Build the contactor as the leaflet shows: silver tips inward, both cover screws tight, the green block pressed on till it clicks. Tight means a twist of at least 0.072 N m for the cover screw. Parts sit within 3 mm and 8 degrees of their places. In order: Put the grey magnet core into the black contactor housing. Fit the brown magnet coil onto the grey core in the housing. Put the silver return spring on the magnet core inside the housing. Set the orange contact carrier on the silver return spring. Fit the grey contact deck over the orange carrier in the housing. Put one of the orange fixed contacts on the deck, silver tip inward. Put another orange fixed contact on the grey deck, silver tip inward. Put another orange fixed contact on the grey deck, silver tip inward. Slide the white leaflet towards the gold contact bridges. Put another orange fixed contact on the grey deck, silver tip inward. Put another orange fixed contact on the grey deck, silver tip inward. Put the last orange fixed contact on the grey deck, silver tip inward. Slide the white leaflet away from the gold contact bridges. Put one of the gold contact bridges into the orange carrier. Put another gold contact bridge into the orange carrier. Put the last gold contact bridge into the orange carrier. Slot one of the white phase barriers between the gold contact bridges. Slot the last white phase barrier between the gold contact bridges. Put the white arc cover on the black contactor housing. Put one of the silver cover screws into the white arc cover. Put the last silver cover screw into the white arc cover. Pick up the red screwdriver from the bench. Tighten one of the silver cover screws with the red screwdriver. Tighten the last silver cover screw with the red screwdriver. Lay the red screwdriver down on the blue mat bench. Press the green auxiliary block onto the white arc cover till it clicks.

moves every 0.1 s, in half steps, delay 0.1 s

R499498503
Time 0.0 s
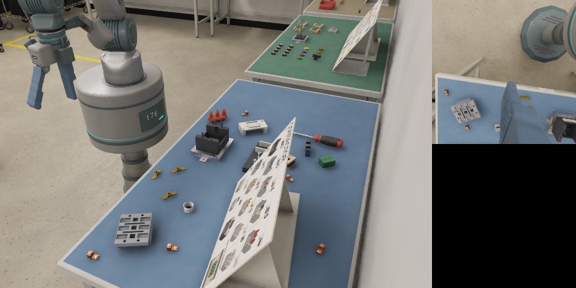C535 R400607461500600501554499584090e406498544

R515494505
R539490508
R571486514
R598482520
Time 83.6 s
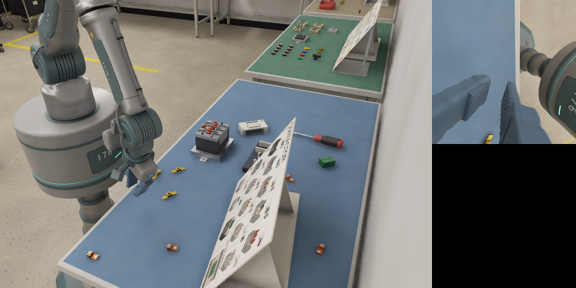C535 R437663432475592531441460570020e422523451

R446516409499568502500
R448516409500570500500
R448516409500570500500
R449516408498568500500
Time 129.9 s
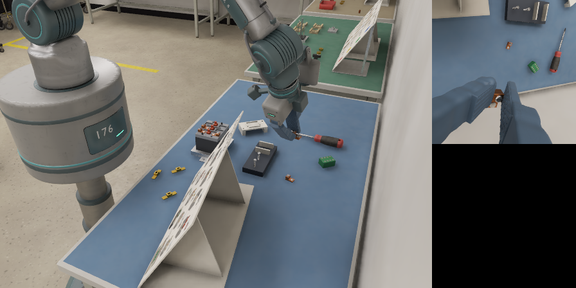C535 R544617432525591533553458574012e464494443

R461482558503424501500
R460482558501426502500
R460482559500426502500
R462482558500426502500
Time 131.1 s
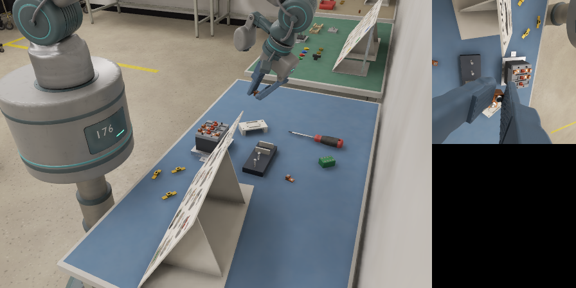C535 R521608466466590526427457553012e469492464

R463482550500428500500
R463480549500428500500
R464480548500428502500
R465482548498426502500
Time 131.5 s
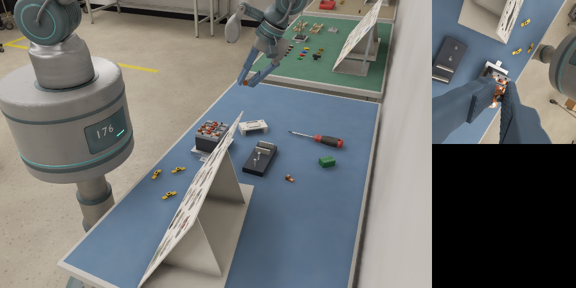C535 R515605476457590506410457510012e467488476

R467482549498428502500
R466482550500428500500
R467480549500428500500
R468482549500428500500
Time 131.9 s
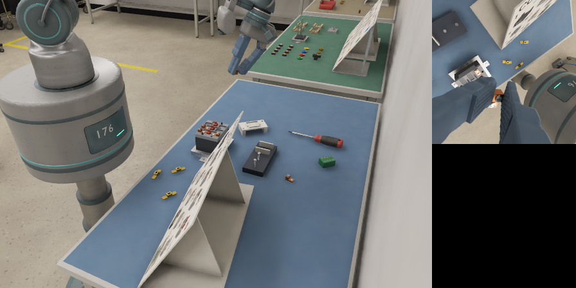C535 R508601486459590483418456465012e462483488

R472486546499428502500
R475494541499428502500
R478522535500440500500
R481560532502462499500
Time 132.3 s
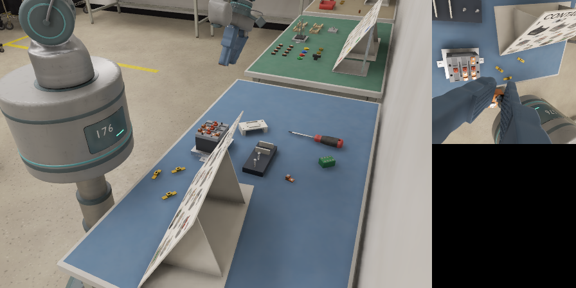C535 R503599495472589464446455429012e454478498

R485598521500482500500
R494622510
R496632502
R496632500
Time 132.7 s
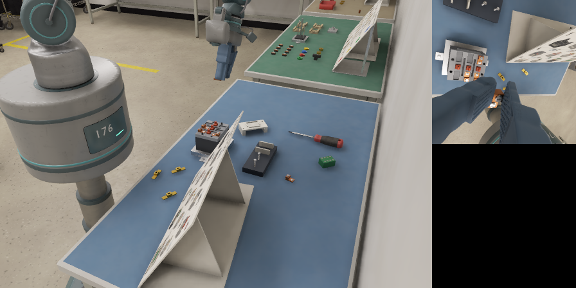C535 R501617500479589459461454420012e459485505

R496630500
R496626500
R496608500
R497582499
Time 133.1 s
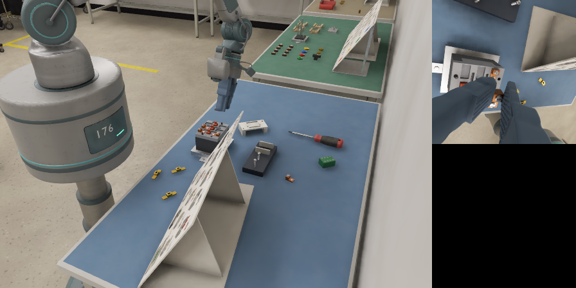C535 R501644500478589459460454421012e473503510

R497548499
R497520499
hold
hold
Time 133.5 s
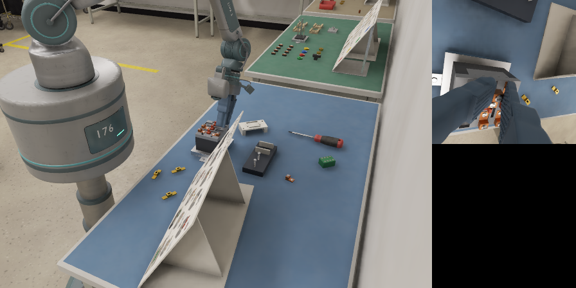C535 R501657500479589460460455420012e477512512

hold
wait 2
R498496496
hold
hold
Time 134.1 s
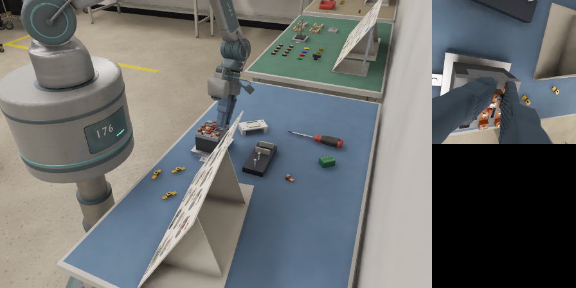C535 R501656500479589460460455420012e477512512

hold
R497510499500496500500
R498520496501494502500
R498518496
hold
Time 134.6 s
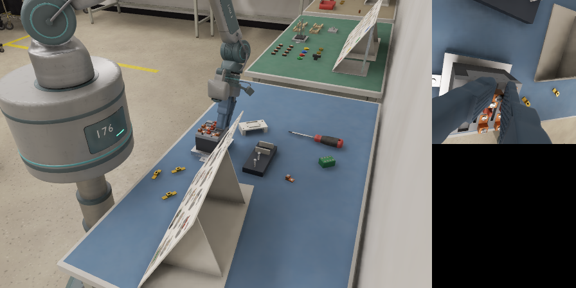C535 R501659499479589459462454419012e478514512

hold
hold
hold
hold
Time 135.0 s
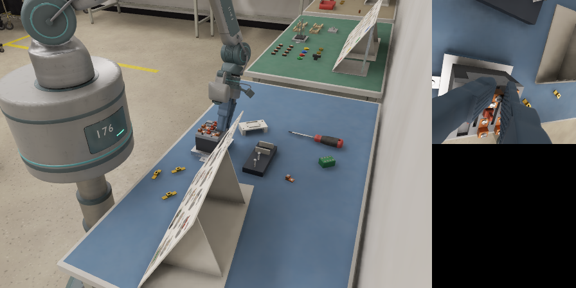C535 R501660499479589460463455419012e479515512

R497500499499500498500
R497504499
R496506500
R497506499
hold
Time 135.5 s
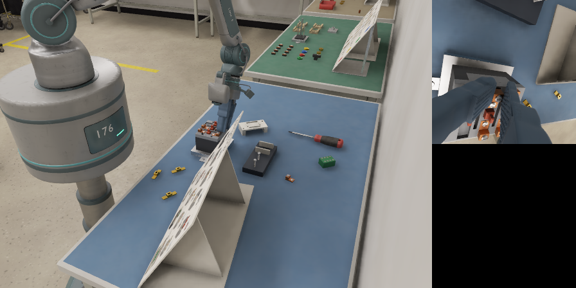C535 R501661499480589459462454419012e479515512

R497502499
hold
hold
R497496499500500500514
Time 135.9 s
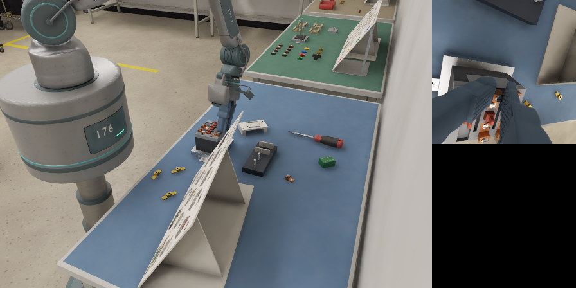C535 R501661499480589459462455419012e479516512

R498492501500500500505
hold
hold
hold
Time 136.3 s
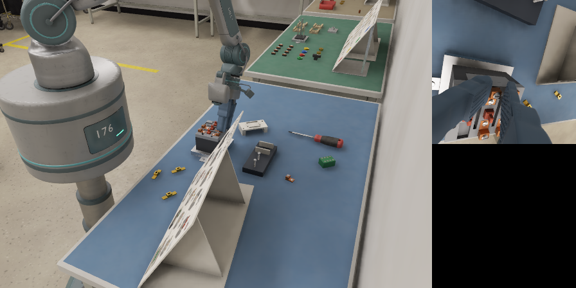C535 R501660499480589459462455419017e479515512

hold
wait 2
R497492499
R497484499
R497472499
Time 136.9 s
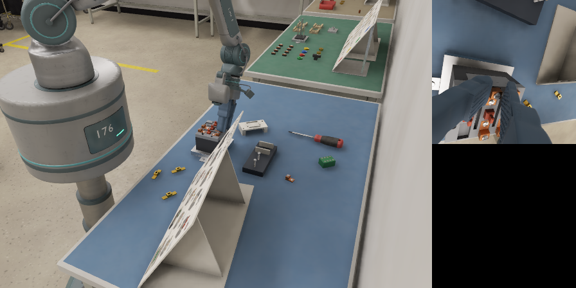C535 R501660499480589459462455419017e479515512

R496462497
R504440494
R516428486500502500500
R547456464500508500500
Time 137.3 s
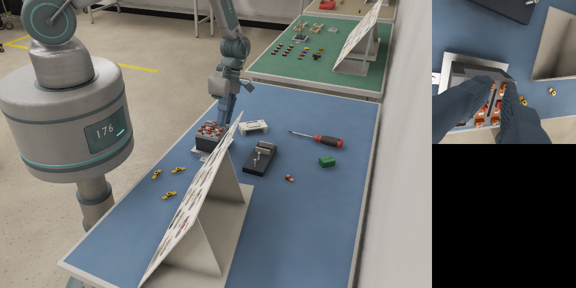C535 R501653499480589459462455419017e476509511

R576500440502514499500
R595536426502516499500
R597548426501516497500
R593552429501514497500
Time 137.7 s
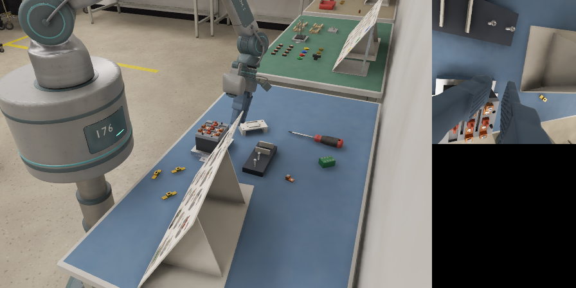C535 R515650489477590462456456422017e481512501

R593550429501514495500
R594550428501514494500
R594552429502514496500
R590554433502514496500
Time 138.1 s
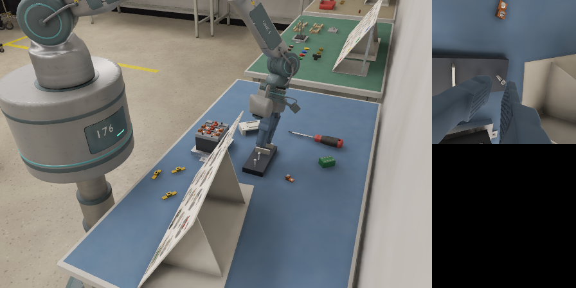C535 R535661475474590466447457427017e490530490

R580556439501512494500
R550554460499508496500
R520550480
R505530496
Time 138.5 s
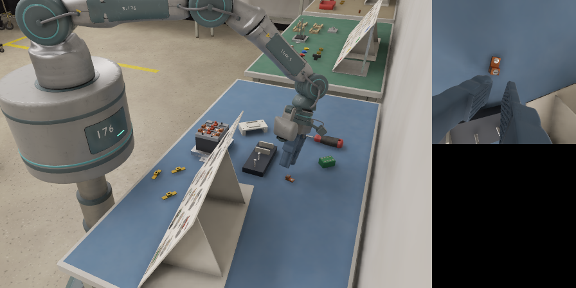C535 R551673463472591469441459431017e494553481

R500512500
hold
hold
hold
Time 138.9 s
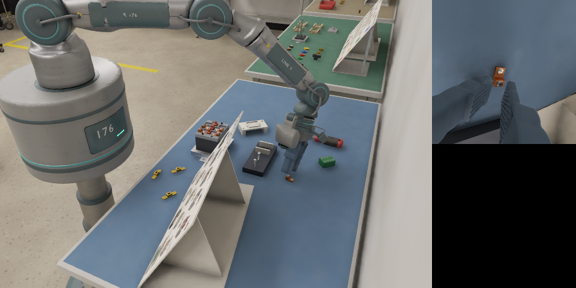C535 R552677462473591469440459431017e494558481

R493500498502496499500
R492502497
R493506495502496499500
R496508495
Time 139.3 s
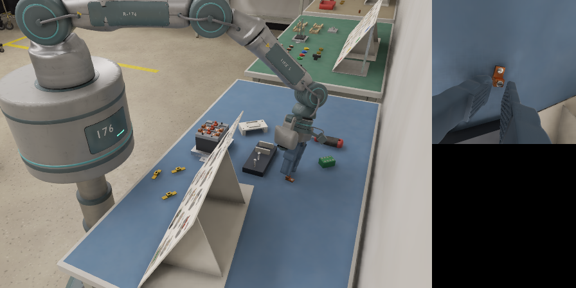C535 R551678462474591469441460430017e494557481

R495510497
R495508497
R493508498
R495508497
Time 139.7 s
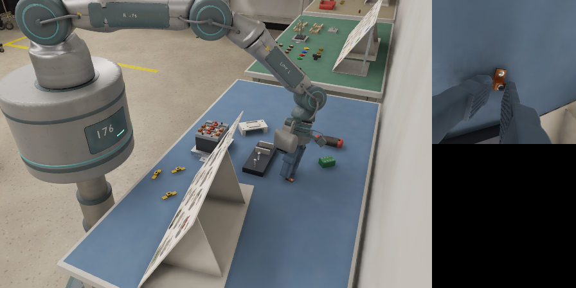C535 R551680461474592469442460429017e494559481

R495508497
R496506498
R496504498
R497500500
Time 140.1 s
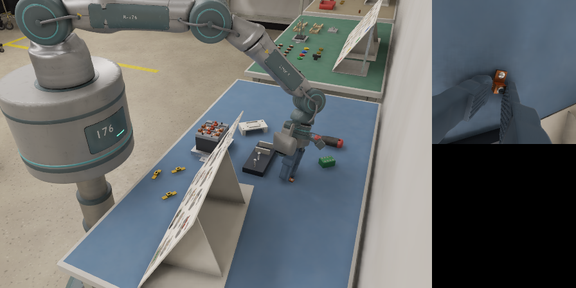C535 R550682461474592469442460429017e494561480

R496500498500500500503
R496498498500500500503
R496498498500500500503
hold
hold
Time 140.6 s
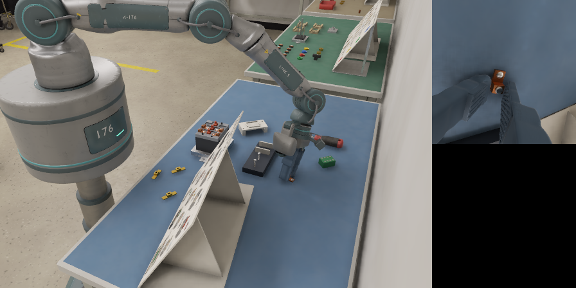C535 R550682461474592469442460429019e494561480

R498500501
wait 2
R498498501
R500496503499502498491
hold
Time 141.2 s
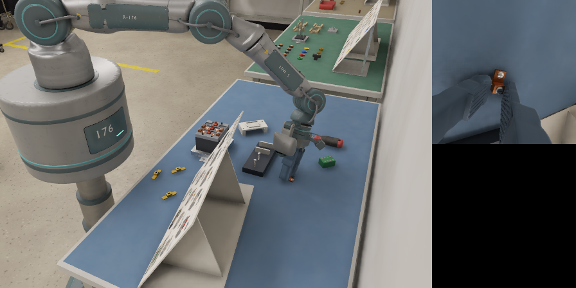C535 R550682461474592469442460429018e494561480

hold
hold
hold
R496496498500500500496
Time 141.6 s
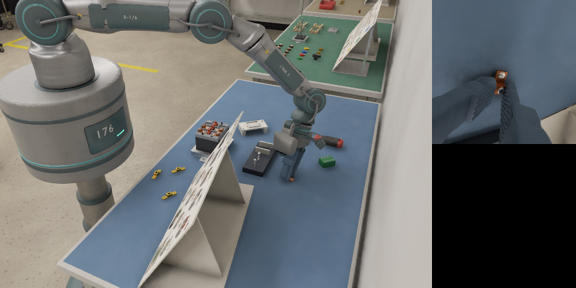C535 R551682461474592469441460430013e494561480

hold
hold
hold
R497470500
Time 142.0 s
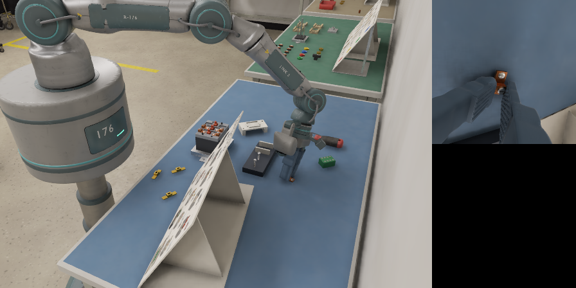C535 R551682461474592469441460430012e494561480

R493440504500498500500
R477412519500496500500
R451406538498494501500
R424422559498492501500
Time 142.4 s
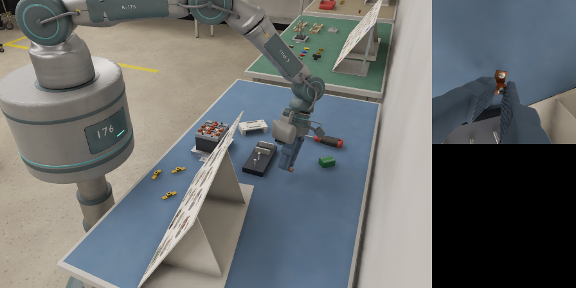C535 R549673462475592469442460429012e494549481

R404444575498490504500
R395462583498490504500
R394464585498490504500
R393464584498488504500
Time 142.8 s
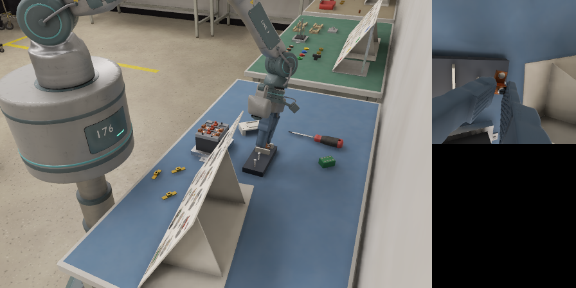C535 R530659478477591465448458425012e489526491

R393462584498488504500
R393464585499488503500
R393464586499488503500
R394464584498488504500
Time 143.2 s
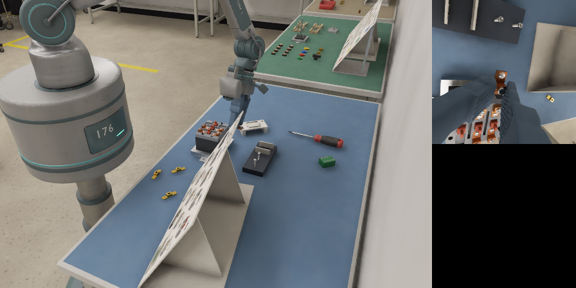C535 R508652495480590462456457422012e480512505

R397470583497490504500
R407502573499492503500
R424536559499492503500
R455558532
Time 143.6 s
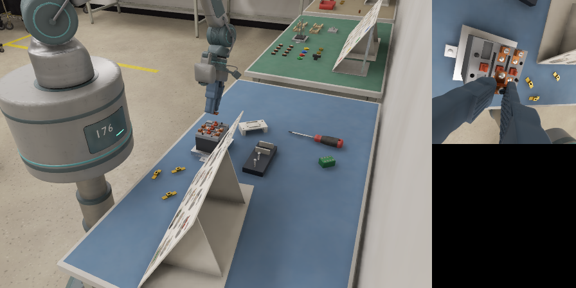C535 R489650511482589458462455419012e469504519

R482558513
R496536500
hold
hold
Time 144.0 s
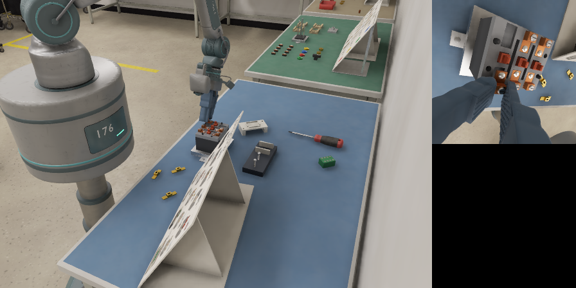C535 R486659514481589458463454419012e471512525

hold
hold
R497502499
R497506499499498498500
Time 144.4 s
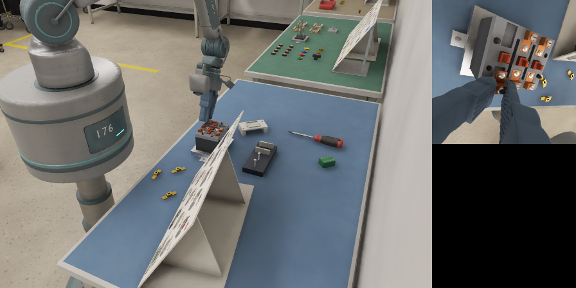C535 R486659514482589458463454419012e471512525

R497508497
R497508497
R497506499
R497498499
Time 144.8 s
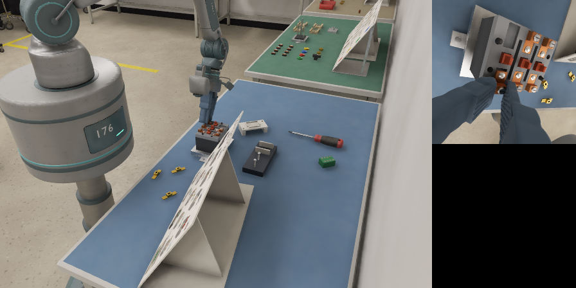C535 R486661514483589458464454419012e471513526

hold
hold
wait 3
R499498498
R498500496499500498500
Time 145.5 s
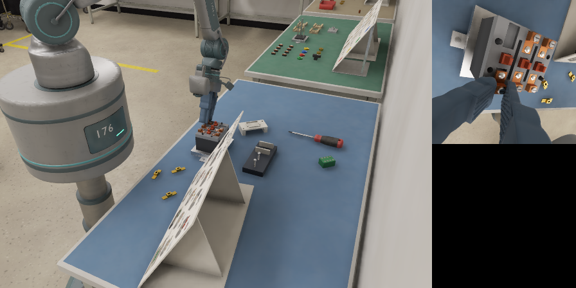C535 R486661514483589458464454419012e471513526

hold
R497500499
hold
hold
R499498498
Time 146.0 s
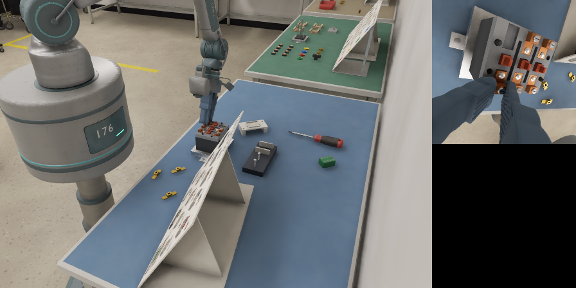C535 R486661513483589457463454419012e471513526

hold
hold
R497496499500500500515
R497494499500500500504
hold
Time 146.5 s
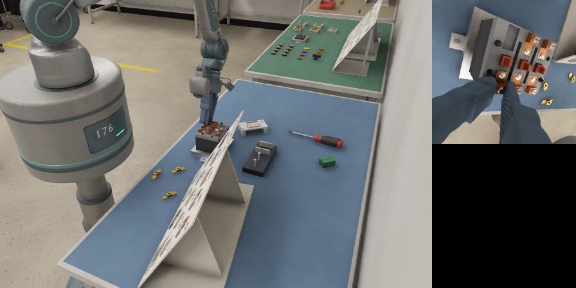C535 R486661513483589457464454419012e471513526

R496494500
hold
hold
R497498499
